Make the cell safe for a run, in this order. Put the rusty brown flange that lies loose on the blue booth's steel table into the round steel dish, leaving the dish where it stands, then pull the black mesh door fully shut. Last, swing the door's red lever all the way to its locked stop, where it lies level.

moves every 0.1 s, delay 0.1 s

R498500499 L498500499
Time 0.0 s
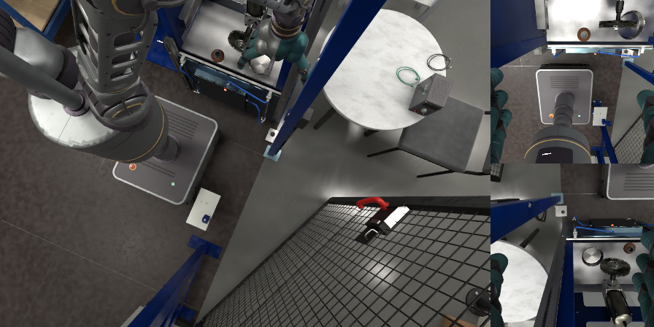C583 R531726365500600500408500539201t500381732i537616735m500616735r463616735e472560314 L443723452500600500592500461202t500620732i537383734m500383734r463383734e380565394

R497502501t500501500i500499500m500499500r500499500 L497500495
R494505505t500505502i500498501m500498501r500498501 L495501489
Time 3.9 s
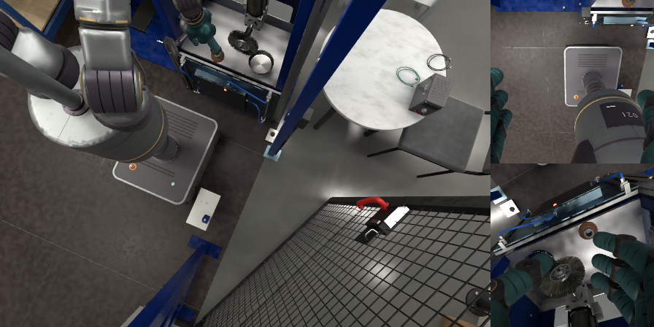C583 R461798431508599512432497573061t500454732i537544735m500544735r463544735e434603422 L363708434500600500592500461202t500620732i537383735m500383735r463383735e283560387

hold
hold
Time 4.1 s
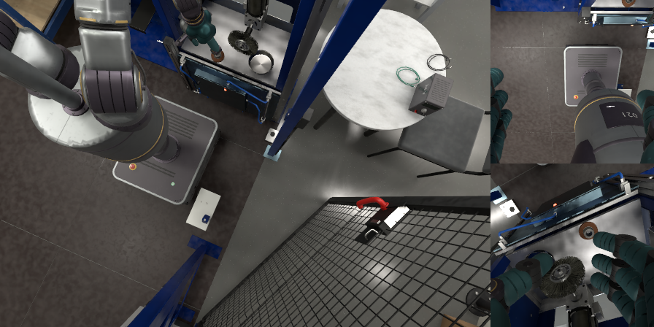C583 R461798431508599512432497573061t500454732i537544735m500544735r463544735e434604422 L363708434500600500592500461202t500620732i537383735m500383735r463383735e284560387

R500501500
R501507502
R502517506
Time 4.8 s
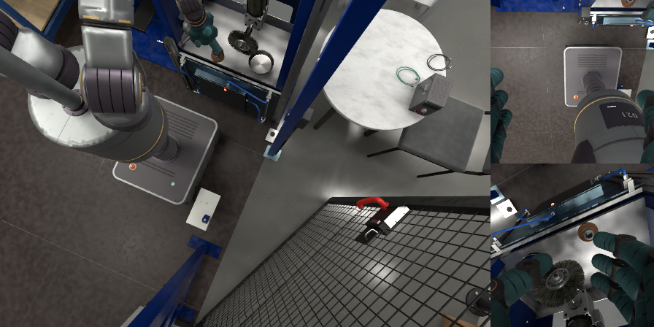C583 R462810436508599511432497573061t500454732i537544735m500544735r463544735e437615428 L363708434500600500592500461202t500620732i537383735m500383735r463383735e283560387

R503562527501500501500
R503562528
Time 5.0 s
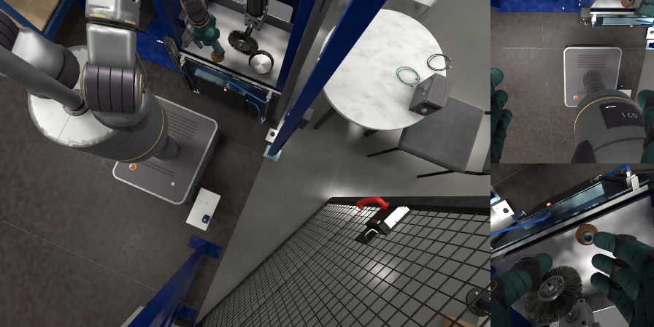C583 R463823442507599509432498574061t500454732i537544735m500544735r463544735e439627433 L364708434501600500592499461202t500620732i537383735m500383735r463383735e283560387

R503561528
R502561528501500500500
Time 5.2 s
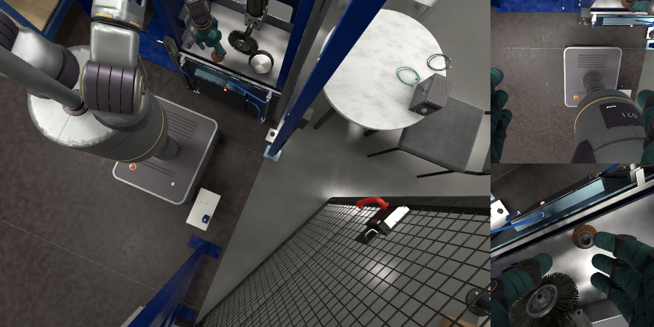C583 R463835447507599508432498574061t500454732i537544735m500544735r463544735e443640436 L363708434501600500592499460202t500620732i537383735m500383735r463383735e283560387

R502558526
R502552524502500501500
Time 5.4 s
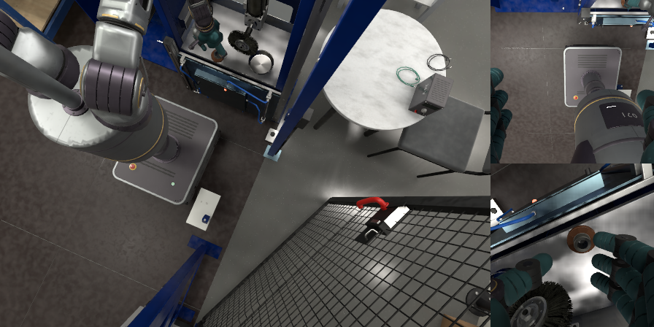C583 R464848453506600507432499574061t500454732i537544735m500544735r463544735e446652438 L363708434501600500592499461202t500620732i537383735m500383735r463383735e283560387

R501538517
R502524511
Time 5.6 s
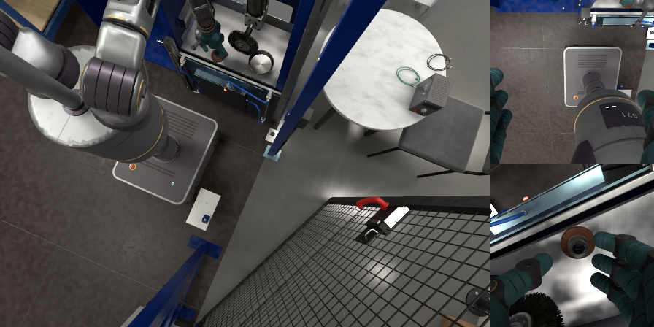C583 R464859458506600506433499574061t500454732i537544735m500544735r463544735e449663438 L363708434501600500592499460202t500620732i537383735m500383735r463383735e283560387

R500510505
R501503501
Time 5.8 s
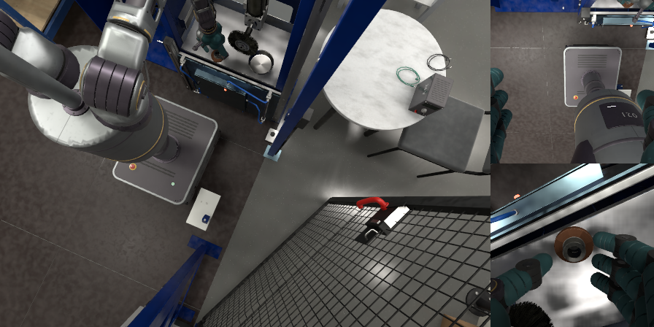C583 R465865461505600507433498574061t500454732i537544735m500544735r463544735e451669437 L364708434500600500592500461202t500620732i537383735m500383735r463383735e283560387

hold
hold
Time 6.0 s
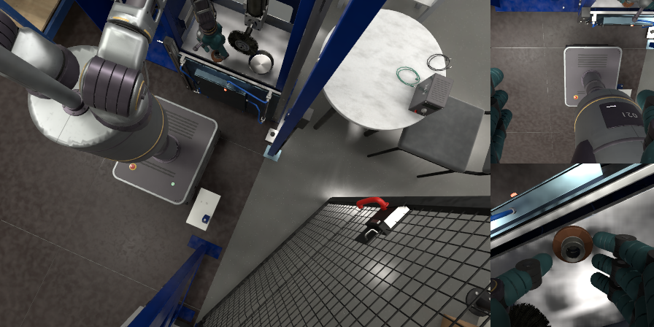C583 R465865462505600508433498574061t500454732i537544735m500544735r463544735e450670437 L363708434500600500592500461202t500620732i537383735m500383735r463383735e283560387

hold
R500503499
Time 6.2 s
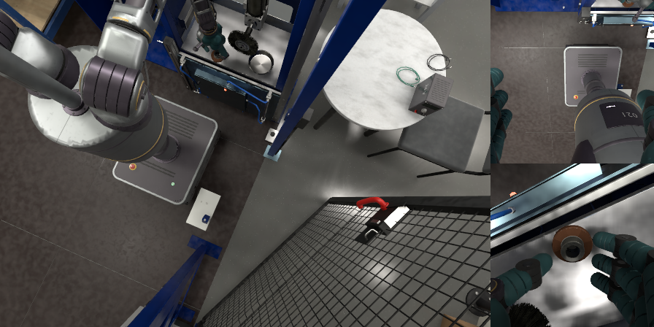C583 R465865462505599509432497574061t500454732i537544735m500544735r463544735e450670438 L363708434500600500592500461202t500620732i537383735m500383735r463383735e283560387

R500506499
R500512500
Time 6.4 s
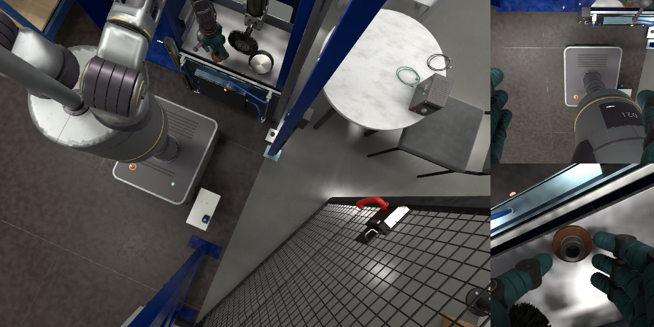C583 R465866462505599509432497574061t500454732i537544735m500544735r463544735e450670438 L363708434500600500592500461202t500620732i537383735m500383735r463383735e283560387

R501515501
R501516500
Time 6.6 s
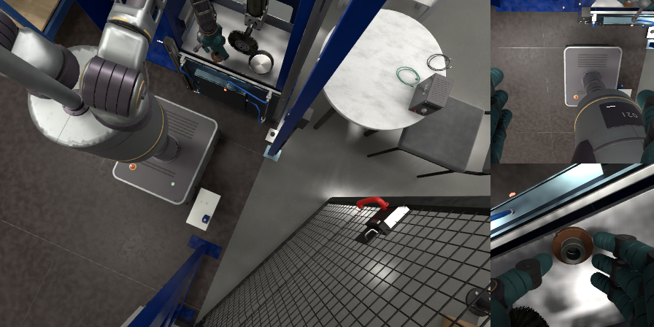C583 R465868461505599509432497574061t500454732i537544735m500544735r463544735e450672438 L363708434500600500592500461202t500620732i537383735m500383735r463383735e283560387

R500515499
R500511500
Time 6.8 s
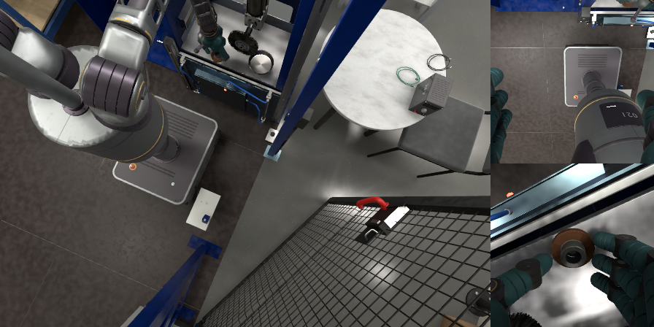C583 R465871462505600508433497574061t500454732i537544735m500544735r463544735e451676437 L363708434500600500592500461202t500620732i537383735m500383735r463383735e283560387

R500507500
R500503500
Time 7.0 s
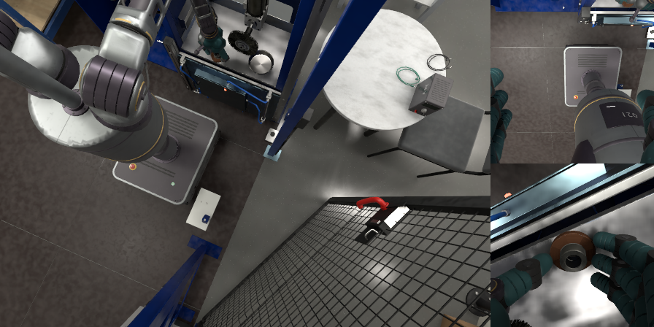C583 R465874462505599508433497574061t500454732i537544735m500544735r463544735e451678437 L363708434500600500592500461202t500620732i537383735m500383735r463383735e283560387

hold
hold
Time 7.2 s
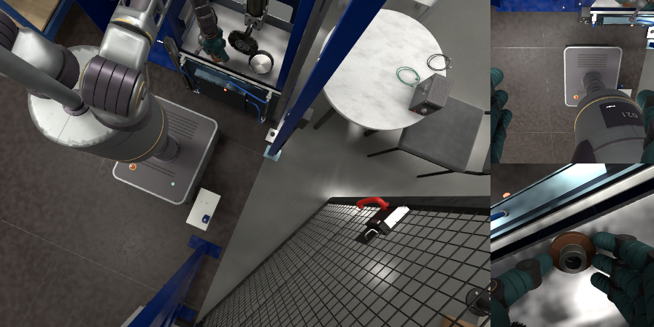C583 R465874462505599509432497574061t500454732i537544735m500544735r463544735e451679437 L363708434500600500592500461202t500620732i537383735m500383735r463383735e283560387

Rt500503500i500497500m500497500r500497500
Rt500508500i500492500m500491500r500491500
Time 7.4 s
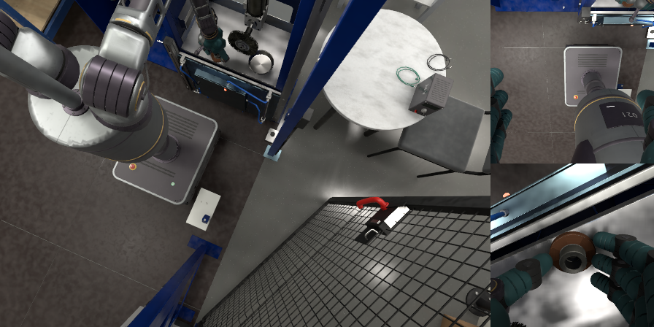C583 R465874462505599509432497574061t500454732i537544735m500544735r463544735e450679437 L363708434500600500592500461202t500620732i537383735m500383735r463383735e283560387

Rt500512500i500488500m500488500r500488500
Rt500512500i500488500m500488500r500488500
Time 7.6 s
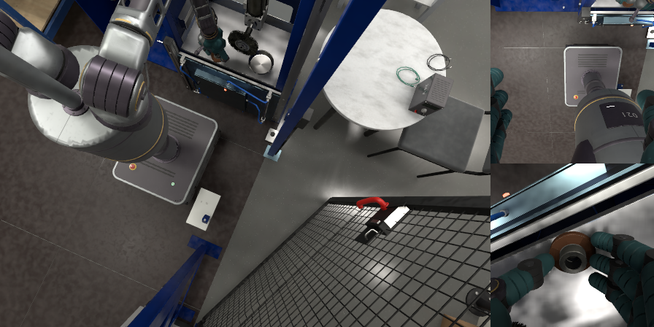C583 R465874462505599509432497574051t500459732i537538735m500538735r463538735e450679437 L363708434500600500592500461202t500620732i537383735m500383735r463383735e283560387

Rt500512500i500488500m500488500r500488500
Rt500507500i500488500m500501499r500488500
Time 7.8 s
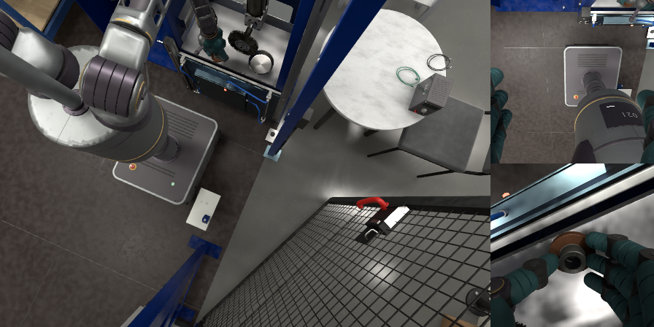C583 R465874462505599509432497574040t500465732i537531735m500533735r463530735e450679437 L363708434500600500592500461202t500620732i537383735m500383735r463383735e283560387

Rt500505498i500498499m500496498r500499499
Rt500513495i500494497m500491497r500498498
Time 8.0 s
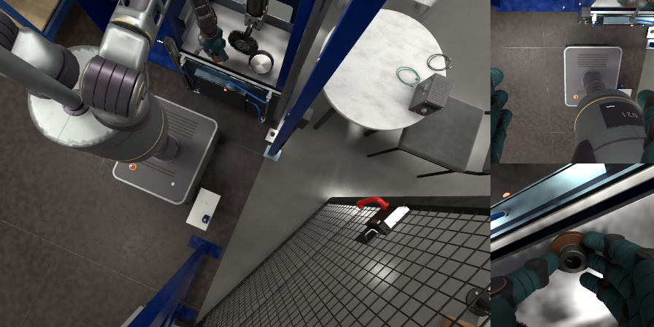C583 R465874462505599509432497574040t500465733i537529736m500534735r463523735e450679437 L363708434500600500592500461202t500620732i537383735m500383735r463383735e283560387

Rt500522491i500490495m500486496r500495497
R500501500t500525491i500487495m500484496r500492497
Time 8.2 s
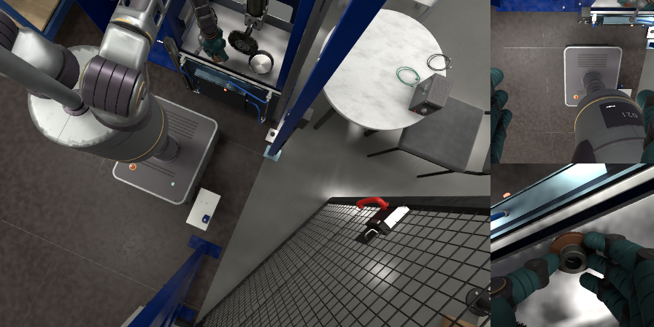C583 R465874462506599509432497574039t500466732i537530735m500534735r463524733e450679437 L363708434500600500592500461202t500620732i537383735m500383735r463383735e283560387

Rt500524491
Rr500498499
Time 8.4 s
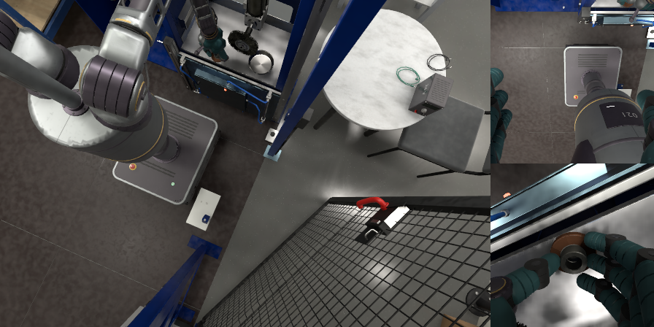C583 R465874462506599509432497574039t500466732i537530735m500534735r463518731e450679437 L363708434500600500592500461202t500620732i537383735m500383735r463383735e283560387

hold
hold
hold
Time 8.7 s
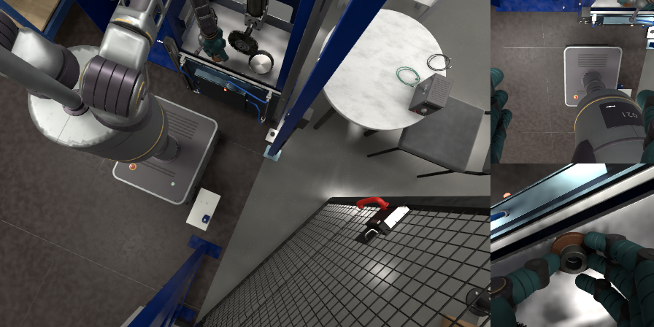C583 R465874462506599509432497574039t500467732i537530735m500534735r463517731e451679437 L363708434500600500592500461202t500620732i537383735m500383735r463383735e283560387

R500500500
R500499500
R500498500
R500497499
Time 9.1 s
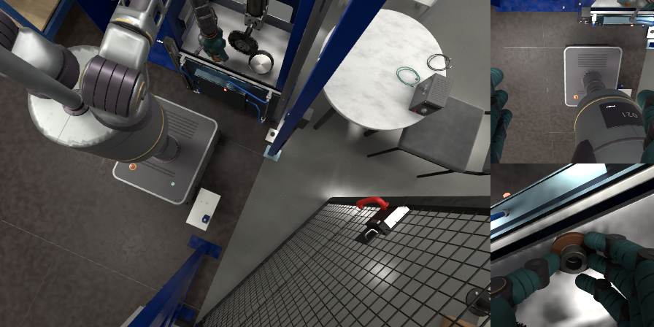C583 R465874462505599509432497574039t500467732i537530735m500534735r463517731e450679437 L363708434500600500592500461202t500620732i537383735m500383735r463383735e283560387

R500495499
R500489499500499500500
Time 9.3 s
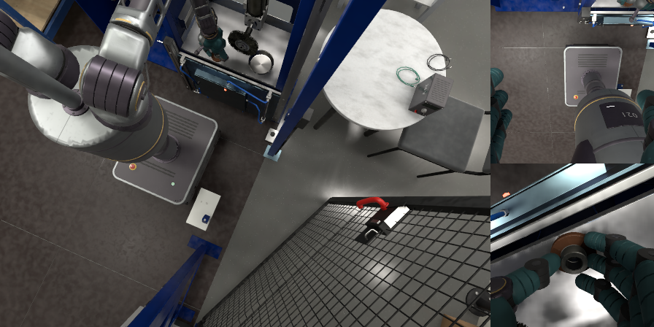C583 R465874462505599509432497574039t500467732i537530735m500534735r463517731e450679437 L363708434500600500592500461202t500620732i537383735m500383735r463383735e283560387

R500482498
R502475495500497499500
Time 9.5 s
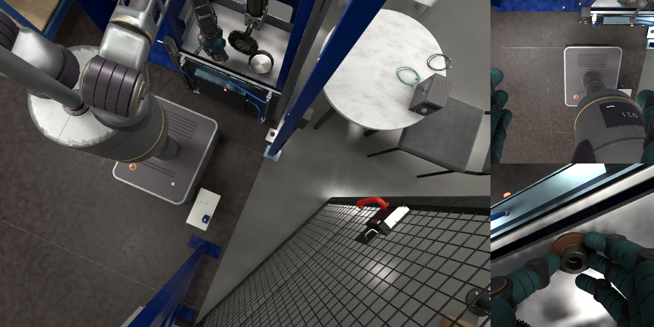C583 R465873462505599509432497573039t500467732i537530735m500534735r463517731e450677437 L363708434500600500592500461202t500620732i537383735m500383735r463383735e283560387

R506470489500494499500
R514471478500486498500
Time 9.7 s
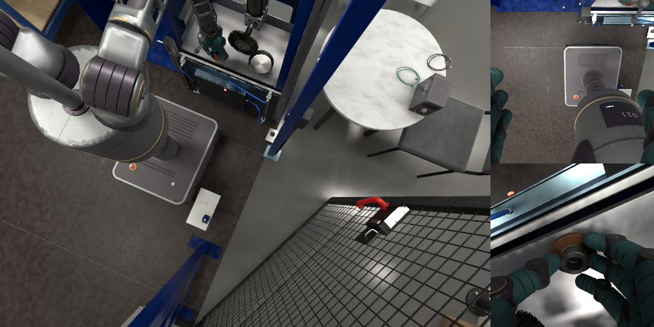C583 R465868461506599509431497572039t500467732i537530735m500535736r463517731e449672438 L363708434500600500592500461202t500620732i537383735m500383735r463383735e284560387

R523476468500479497500
R529487462501475495500
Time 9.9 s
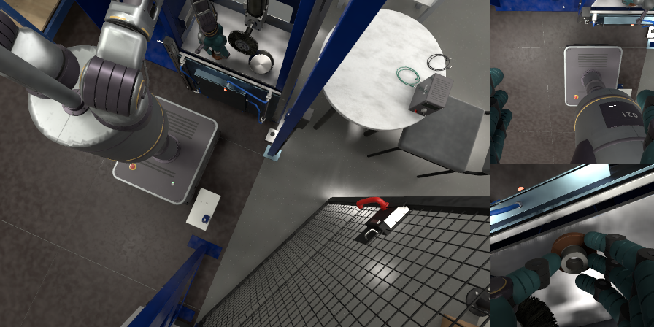C583 R468862458506599511425498566039t500468732i537530735m500535736r463517731e448666438 L363708434500600499592500460202t500620732i537383735m500383735r463383735e284560387

R533494463502474494500
R538499466502474494500
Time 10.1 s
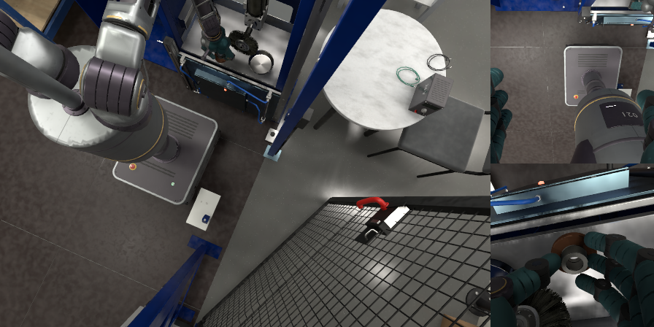C583 R473858451507599513414499552039t500468732i537530735m500535736r463517731e445664439 L363708434500600499592500461202t500620732i537383735m500383735r463383735e284560387

R544500472502475495500
R549501475501475496500e509521498
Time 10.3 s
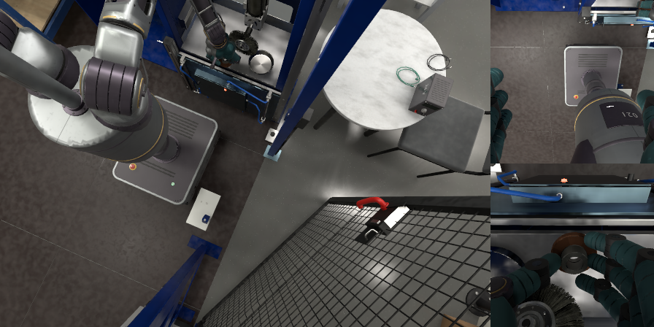C583 R480858444507598517406501535039t500468732i537530735m500535736r463517731e441668440 L363708434500600500592500461202t500620732i537383735m500383735r463383735e284560387

R550501479500475498500e521520495
R549499484499475499500e531516492
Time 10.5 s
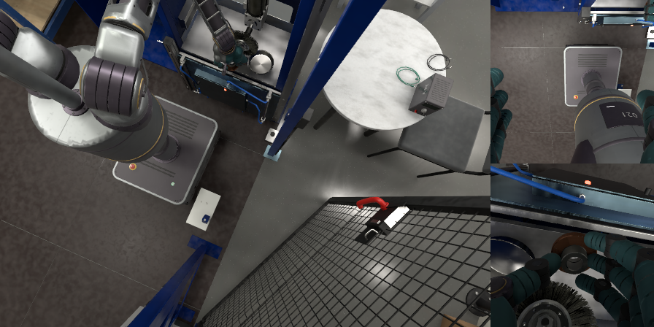C583 R490858439506598520402503517039t500468732i537530735m500535736r463517731e444672439 L363708434500600500592500460202t500620732i537383735m500383735r463383735e283560387

R546499488498475499500e535513490
R542499493497475500500e529511491
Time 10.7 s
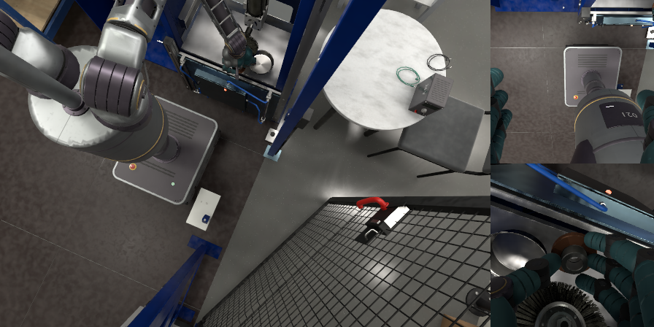C583 R500858435502598520400503498039t500468732i537530735m500535736r463517731e450676437 L363708434500600500592499461202t500620732i537383735m500383735r463383735e283560387

R537499497496475500500
R532498504496476500500
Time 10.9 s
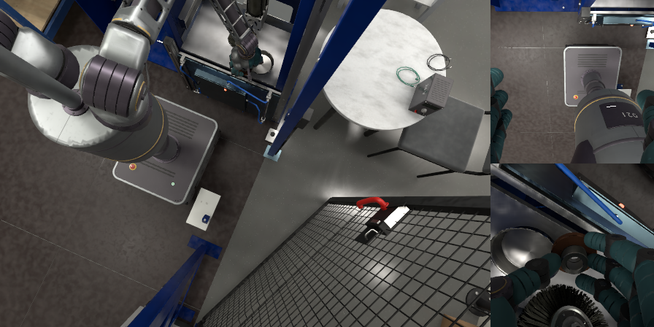C583 R507859434499598519401502484038t500468732i537530735m500535736r463517731e457678435 L363708434500600500592500461202t500620732i537383735m500383735r463383735e283560387

R526498511496476500500
R519498515497476499500
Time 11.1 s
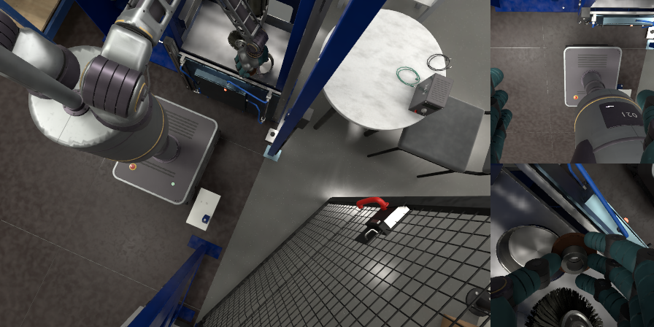C583 R515859434494599514407499462038t500468732i537530735m500535736r463517731e461681434 L364708434500600500592500460202t500620732i537383735m500383735r463383735e282561387

R512499514498477498500
R507499511499479498500e493512501
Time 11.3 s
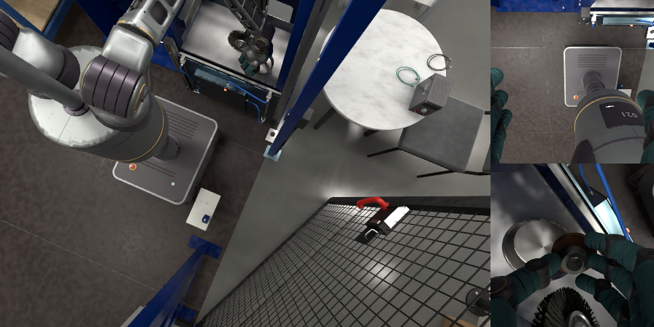C583 R520859436491599509416497446038t500468732i537530735m500535736r463517731e462684433 L364708434500600500592500460202t500620732i537383735m500383735r463383735e283561387

R506499509500481498500
R506499507500482498500t500521492i500489497m500480494r500498500
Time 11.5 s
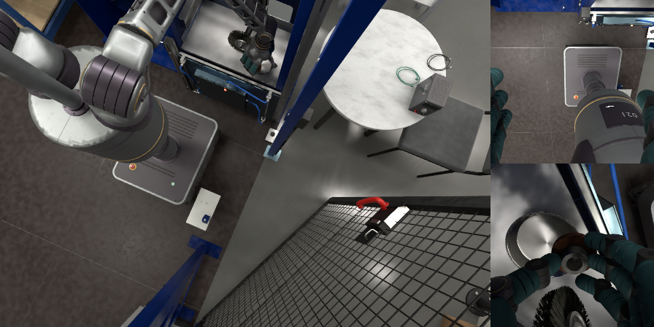C583 R521859439490599506425497434036t500471731i537526733m500535736r463517731e461686433 L364708434500600500592500460202t500620732i537383735m500383735r463383735e283560387

R507499507500483498500t500517494m500476493
R508499506500483499500m500474492r500497500
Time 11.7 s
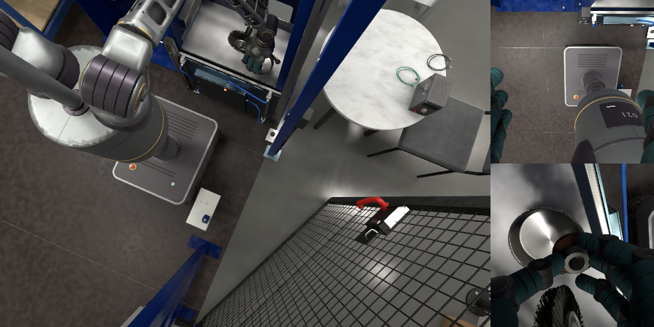C583 R523859440490599505435497424035t500474730i537517731m500538737r463517731e460688433 L364708434500600500592500461202t500620732i537383735m500383735r463383735e283560387

R510500507501484500500t500517494
R513501508501484500500
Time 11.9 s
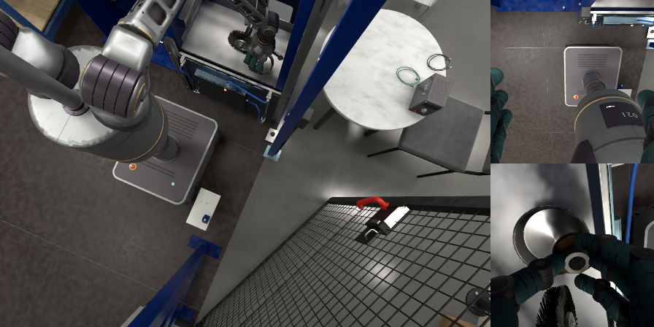C583 R524859442490599503445497417035t500474730i537515730m500538737r463515731e460689433 L363708434500600500592500461202t500620732i537383735m500383735r463383735e283560387

R515501509501484500500
R514500509502486500500i500498500m500473492r500499500
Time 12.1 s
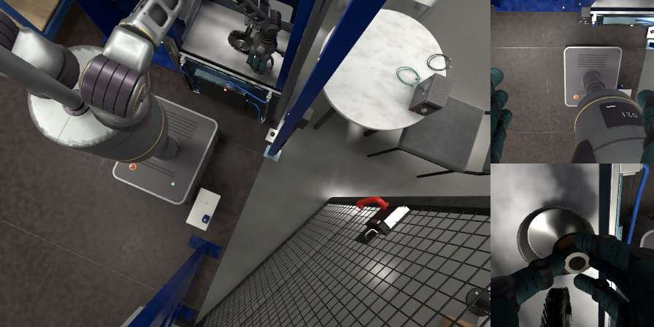C583 R527859443489599502455497411035t500474730i537515730m500538737r463514731e462691431 L364708434500600500592500461202t500620732i537383735m500383735r463383735e283560387

R513501506502489501500
R509501504501493500500
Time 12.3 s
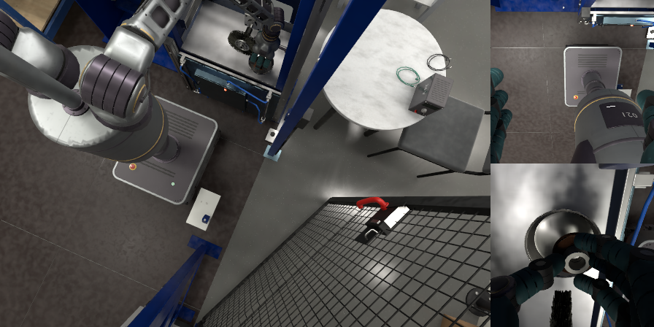C583 R530860445489599501465497406035t500474730i537515730m500538737r463514731e464693430 L364708434500600500592500461202t500620732i537383735m500383735r463383735e283560387

R506500503501496500500
hold
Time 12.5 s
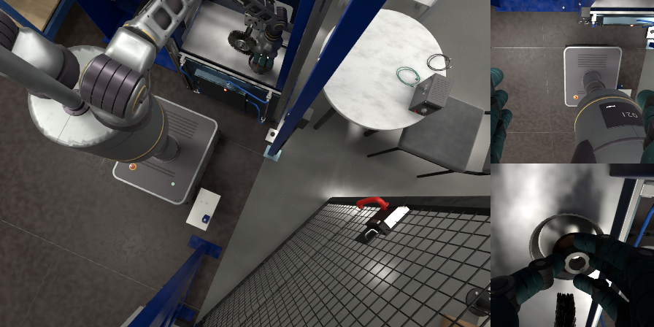C583 R532860446488599500471497404035t500474730i537513730m500538737r463514731e466695429 L364708434500600500592500461202t500620732i537383735m500383735r463383735e283560387

Rt500518494m500472492r500499500
hold
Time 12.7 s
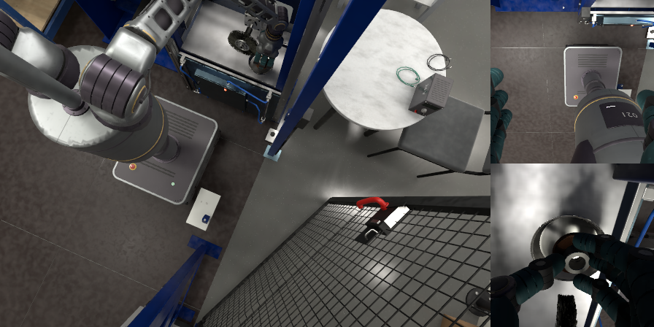C583 R533860447488599501472497404035t500474730i537513730m500538737r463514731e467696428 L364708434500600500592500461202t500620732i537383735m500383735r463383735e283560387

R500498499
R500498499500499500500t500518493i500499500m500470491r500499500
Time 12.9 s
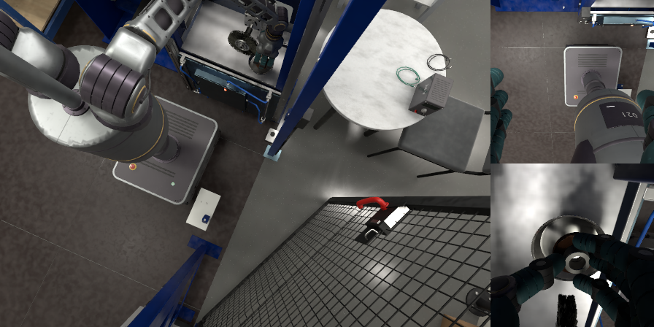C583 R533860447488599501472498404035t500475731i537513730m500539737r463513731e467695428 L364708434500600500592500461202t500620732i537383735m500383735r463383735e283560387

hold
hold
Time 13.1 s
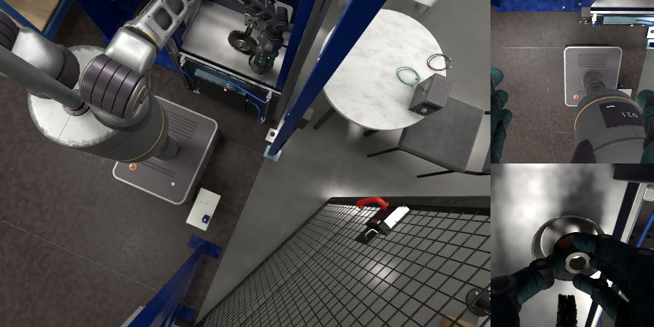C583 R533860447488599501472498404035t500475731i537513730m500539737r463513731e467695428 L364708434500600500592500461202t500620732i537383735m500383735r463383735e283560387

R498502500499500500500
R496506502
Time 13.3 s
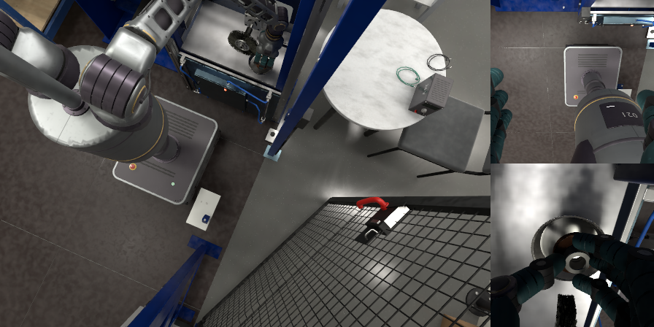C583 R533860446488599501473498404035t500475731i537512730m500539737r463512731e467695428 L364708434500600500592500461202t500620732i537383735m500383735r463383735e283560387

R496513504
R498517505
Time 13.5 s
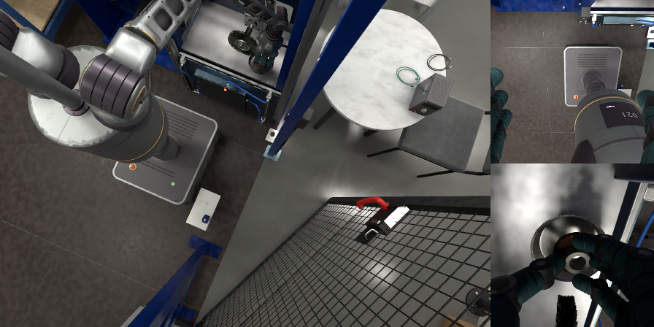C583 R532862447488599500473497404035t500475731i537512730m500539737r463512731e466697428 L364708434500600500592500461202t500620732i537383735m500383735r463383735e283560387

R499519506i500499500m500469490r500499500
R499517505
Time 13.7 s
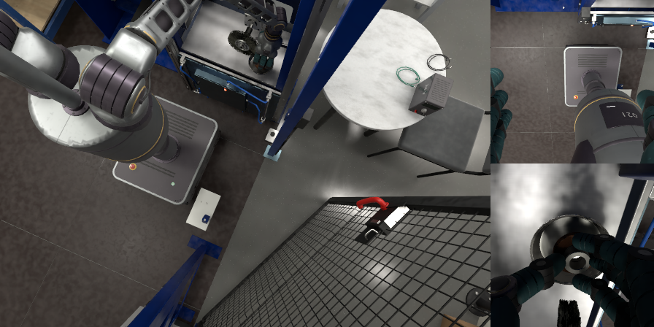C583 R532865448488599500473496404035t500475731i537512730m500539737r463512731e467700427 L364708434500600500592500461202t500620732i537383735m500383735r463383735e283560387

R500511504
R500505502
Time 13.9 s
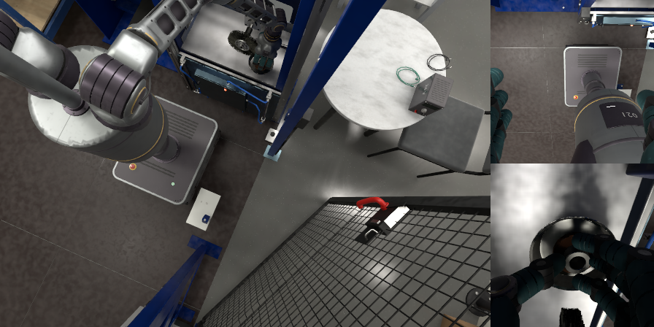C583 R531869449488599499473496404035t500475731i537512730m500539737r463512731e468705425 L364708434500600500592500461202t500620732i537383735m500383735r463383735e283560387

R500503500
R500503500
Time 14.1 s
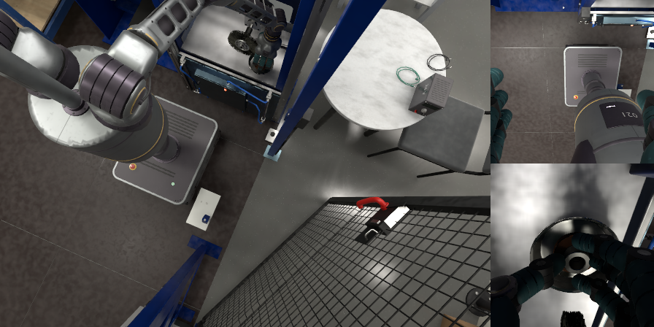C583 R532870450488599499473496404035t500475731i537512730m500538737r463511731e468706425 L363708434500600500592500461202t500620732i537383735m500383735r463383735e283560387

hold
R500502500
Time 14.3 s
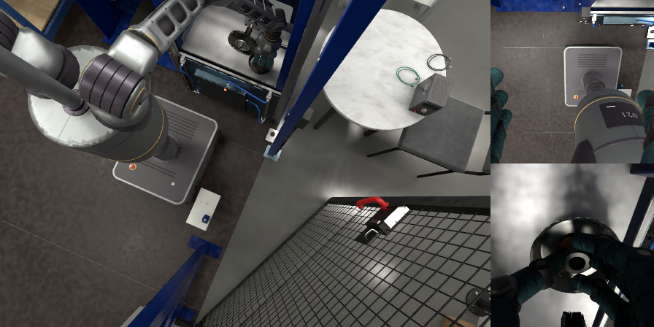C583 R532870450488599499473496404035t500474731i537512730m500538737r463511731e468706424 L363708434500600500592500461202t500620732i537383735m500383735r463383735e283560387

hold
R500499499500500500500
hold
